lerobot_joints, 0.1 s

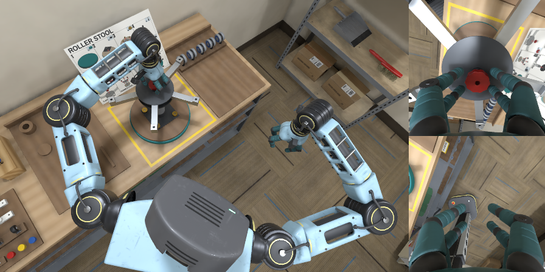R joints 103 67 -80 116 -76 108 -32, 404 -270 1126, 0 -1 -100, -12 -99 1, 36, tips 19 -26 131, 19 26 131, -19 26 131, -19 -26 131. L joints 97 40 -84 78 -87 101 103, 552 232 1084, 0 0 -100, 42 91 1, 44, tips 19 30 131, 19 -30 131, -19 -30 131, -19 30 131. Torso joints 728. Base. Camera 83 10 1861, 36 -1 -93, 19 -98 9
{"right_j1.pos": 102.7, "right_j2.pos": 66.7, "right_j3.pos": -79.8, "right_j4.pos": 115.6, "right_j5.pos": -75.9, "right_j6.pos": 107.6, "right_j7.pos": -31.9, "right_grip.pos": 33, "right_thumb_x.pos": 18.5, "right_thumb_y.pos": -26.1, "right_thumb_z.pos": 131.1, "right_index_x.pos": 18.6, "right_index_y.pos": 26.5, "right_index_z.pos": 130.7, "right_middle_x.pos": -18.6, "right_middle_y.pos": 26.3, "right_middle_z.pos": 131.2, "right_ring_x.pos": -18.6, "right_ring_y.pos": -26.3, "right_ring_z.pos": 131.0, "left_j1.pos": 96.9, "left_j2.pos": 40.4, "left_j3.pos": -84.4, "left_j4.pos": 77.7, "left_j5.pos": -87.4, "left_j6.pos": 100.9, "left_j7.pos": 102.8, "left_grip.pos": 39, "left_thumb_x.pos": 18.9, "left_thumb_y.pos": 29.9, "left_thumb_z.pos": 131.4, "left_index_x.pos": 18.6, "left_index_y.pos": -30.0, "left_index_z.pos": 131.3, "left_middle_x.pos": -18.6, "left_middle_y.pos": -29.9, "left_middle_z.pos": 130.6, "left_ring_x.pos": -18.6, "left_ring_y.pos": 30.1, "left_ring_z.pos": 131.4, "t1.pos": 728.2, "forward.pos": 0.0, "left.pos": 0.0, "turn_left.pos": 0.0}

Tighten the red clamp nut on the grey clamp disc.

{"right_j1.pos": 102.7, "right_j2.pos": 66.7, "right_j3.pos": -79.8, "right_j4.pos": 115.6, "right_j5.pos": -75.9, "right_j6.pos": 107.6, "right_j7.pos": -31.9, "right_grip.pos": 32, "right_thumb_x.pos": 18.5, "right_thumb_y.pos": -26.0, "right_thumb_z.pos": 131.1, "right_index_x.pos": 18.6, "right_index_y.pos": 26.9, "right_index_z.pos": 130.6, "right_middle_x.pos": -18.6, "right_middle_y.pos": 26.3, "right_middle_z.pos": 131.2, "right_ring_x.pos": -18.6, "right_ring_y.pos": -26.3, "right_ring_z.pos": 131.0, "left_j1.pos": 97.0, "left_j2.pos": 40.4, "left_j3.pos": -84.4, "left_j4.pos": 77.8, "left_j5.pos": -87.5, "left_j6.pos": 100.8, "left_j7.pos": 141.5, "left_grip.pos": 23, "left_thumb_x.pos": 18.9, "left_thumb_y.pos": 16.9, "left_thumb_z.pos": 131.4, "left_index_x.pos": 18.6, "left_index_y.pos": -18.0, "left_index_z.pos": 131.3, "left_middle_x.pos": -18.6, "left_middle_y.pos": -18.9, "left_middle_z.pos": 131.6, "left_ring_x.pos": -18.6, "left_ring_y.pos": 17.1, "left_ring_z.pos": 131.4, "t1.pos": 728.2, "forward.pos": 0.0, "left.pos": 0.0, "turn_left.pos": 0.0}
